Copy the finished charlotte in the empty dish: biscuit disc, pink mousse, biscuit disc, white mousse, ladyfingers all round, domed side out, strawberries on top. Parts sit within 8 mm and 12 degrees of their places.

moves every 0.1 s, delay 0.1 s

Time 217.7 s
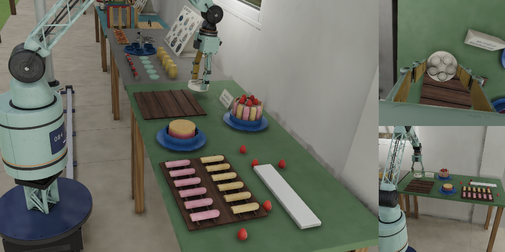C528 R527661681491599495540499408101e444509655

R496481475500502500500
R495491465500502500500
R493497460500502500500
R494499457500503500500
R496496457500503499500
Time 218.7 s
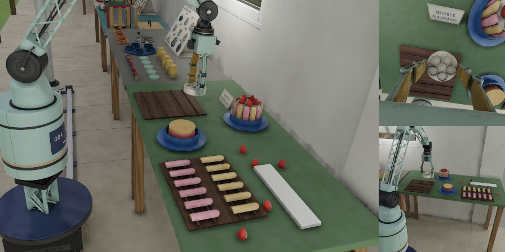C528 R521652640494600498531500405101e432496632

R493497460499503499500
R493498460499503500500
R494499461499503500500
R493498460498503499500
R493497459498503499500
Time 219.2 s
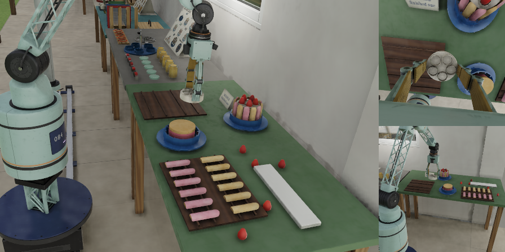C528 R517651618496600499526500403101e428493621

R493497459499502499500
R494497458499502499500
R493497458499503499500
R493498460499503499500
R493497463499503499500
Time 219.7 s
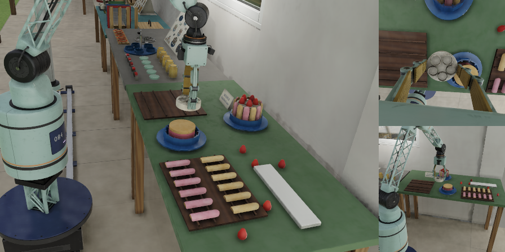C528 R513650595498600500521500402101e423491610

R494496466
R495497468498502500500
R496498470499502500500
R495498473499502500500
R495499476499502499500
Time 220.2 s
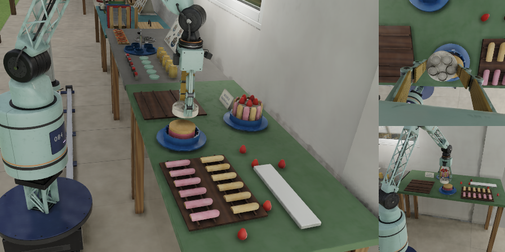C528 R510649577500600500517500401101e420490601

R495501479
R495504481499501500500
R498509489
R500511496
R501511499
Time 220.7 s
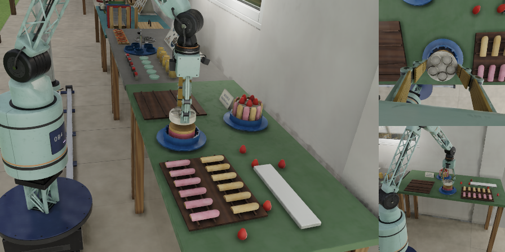C528 R508651568500600500515500401101e420491595

R500509500
R500506500
R500502500
hold
R500500500
hold
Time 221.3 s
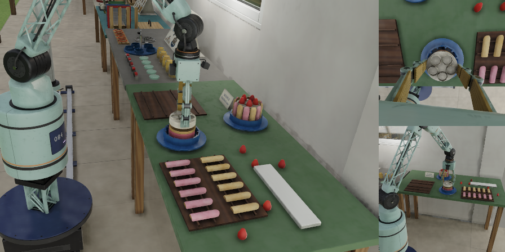C528 R508655568500600499515499401101e422492595

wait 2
R500501500
R500502499
R501503499
R500504499
R500503500
R500501500
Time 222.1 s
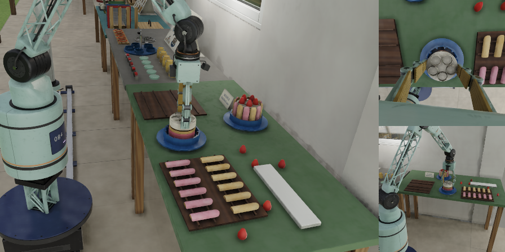C528 R508657567500600499515499401101e423493594

R500500500
hold
R500500500
hold
hold
R500500500500500500513
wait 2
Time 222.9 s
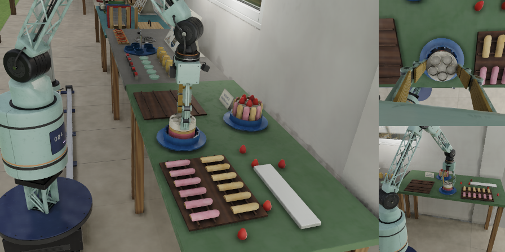C528 R508657567500600499515499401102e424493594

hold
hold
hold
R500496500
R500491500
R500485500500500500503
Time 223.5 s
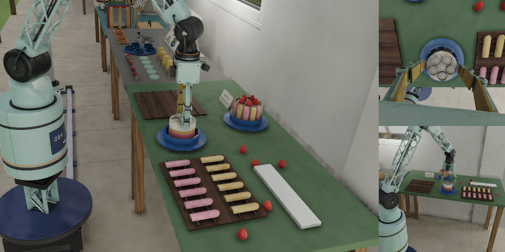C528 R508656567500600499515499401114e423493594

R500480498499500501481
R500477490498497505500
R500476481497495509460
R502483472496494512460
R503490469495494514460
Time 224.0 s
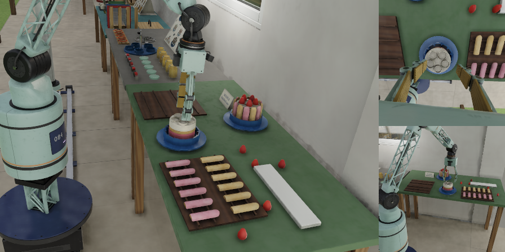C528 R508644562493600496520498402096e421491595

R506498467495495516464
R506502466494496517468
R507507464494496517500
R507510464494497516500
R506514466494498516500
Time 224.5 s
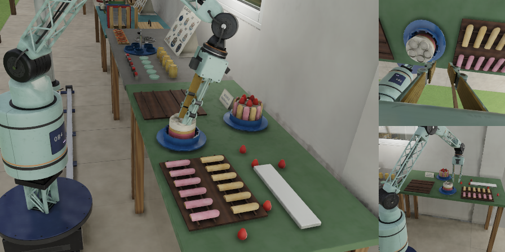C528 R510644543466593488529498404042e439505587

R505517469494498517500
R505519473494498516500
R505520476494498515500
R503520480494498514500
R502521483494499513500
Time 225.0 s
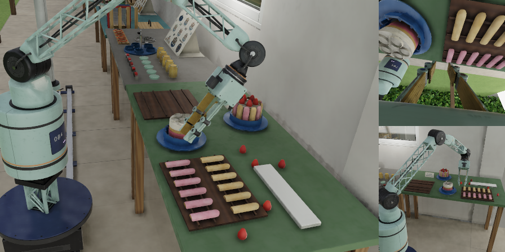C528 R513653528442579481532500405042e460529579

R501518486495499512500
R501518489496499511500
R500519491496499510500
R499520492496499508500
R500519495498499505500
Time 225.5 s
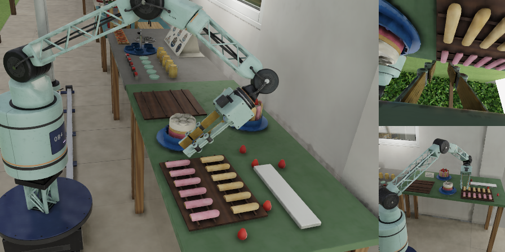C528 R513663521428565476532501405042e474550575

R501516497499499503500
R501513499
R501511500
R501507500
R501505500
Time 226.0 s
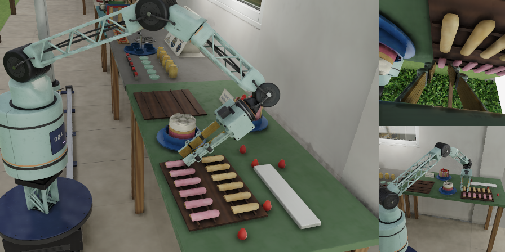C528 R513670520426562475532501405042e479559574

hold
R500501500
hold
hold
R500502500
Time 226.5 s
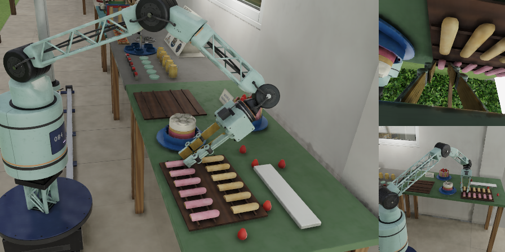C528 R513671520426562475533501405042e479559574

R500503500
R500503501
R500502501500500500480
hold
hold
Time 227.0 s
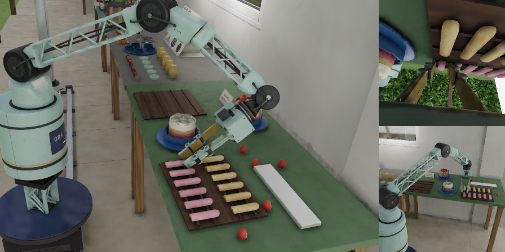C528 R513672520426562475533501405039e479560574

hold
hold
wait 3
R500497500
R500493501
R500485502
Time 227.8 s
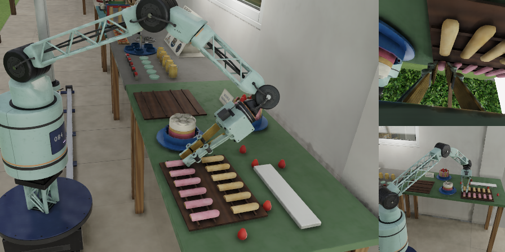C528 R513672520426562475533501405025e479560574

R499480501502500499500
R497480501506500497500
R495484501510501494500
R494487501513502492500
R494488502514502490500
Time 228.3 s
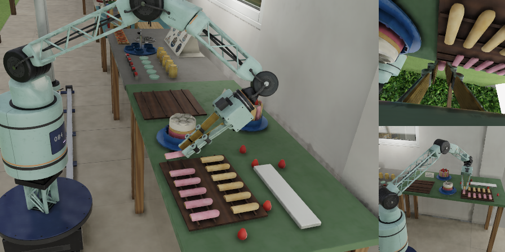C528 R512662521430569481533508406025e474551573

R492488502514502490500
R491488503514501489500
R491489503514501488500
R491489504514502488500
R490489505514502488500
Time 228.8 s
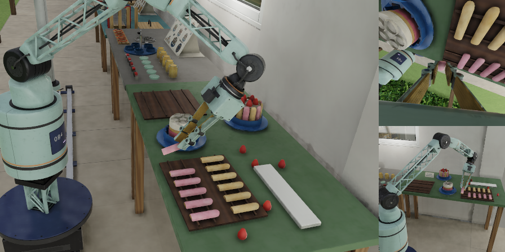C528 R507656523445583501536525410025e460535567

R489489505514502488500
R489488506513502487500
R490489507512502487500
R489489508512503486500
R489489508512503486500
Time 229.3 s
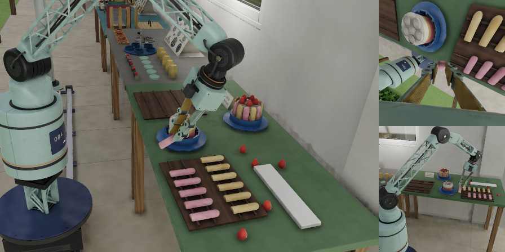C528 R502650527465591522541536416025e443520562

R488489508511503486500
R489490509510504486500
R489490511509504485500
R490491512509504485500
R489492512508505485500
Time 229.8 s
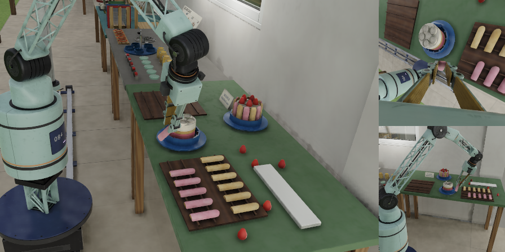C528 R496644533491592539547538420025e425506559

R489493512507506485500
R488492514506506484500
R488494515504507484500
R488495516503508485500
R489495517502508486500
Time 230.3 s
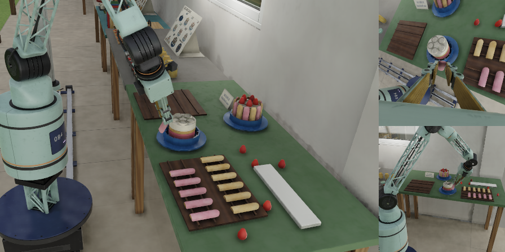C528 R490640541523585547548532418025e406494561

R491496517499508486500
R492497518497508487500
R492499519496508489500
R492501519495507491500
R494504517493506493500
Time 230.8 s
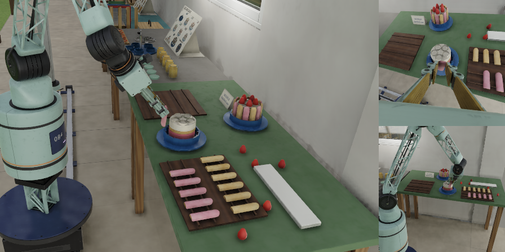C528 R486639551550578538541517410025e391484571

R496506516492505495500
R498509514492504497500
R500510512493503498500
R502512510494502499500
R505512508496501500500
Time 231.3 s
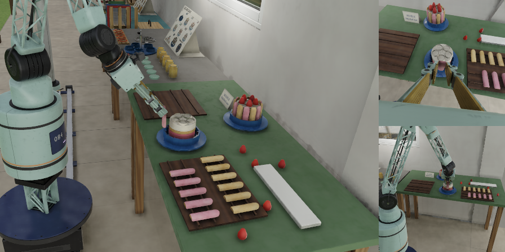C528 R485644558559577523534501406025e386480581

R506511505498500500500
R504508503
R503505501
R502503501
R501502500
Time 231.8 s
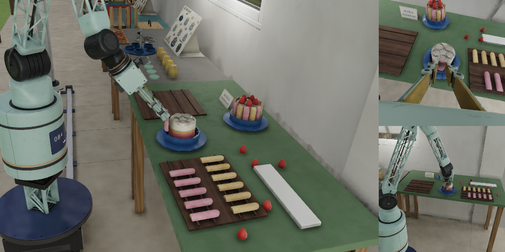C528 R487648560559578520534499406025e390481581

R500500500
hold
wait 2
R501501500
R502501501
R503501501
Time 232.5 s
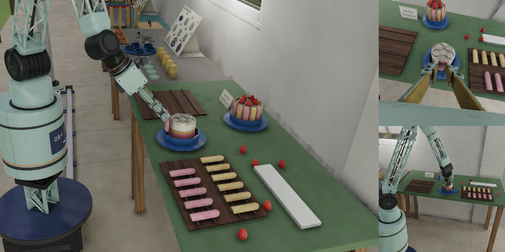C528 R488649561559578520534499406025e391481580

R504501501
R504501501
R502501501
R501501500
R501502500
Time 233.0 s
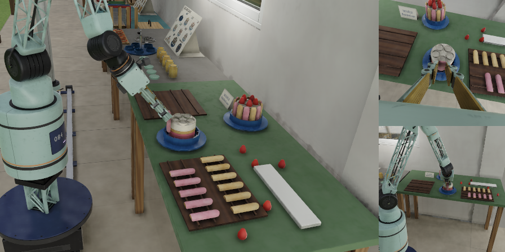C528 R489649561559578520534499406025e392482580

R500504500
R500505500
R500505500
R500505500
R500505500
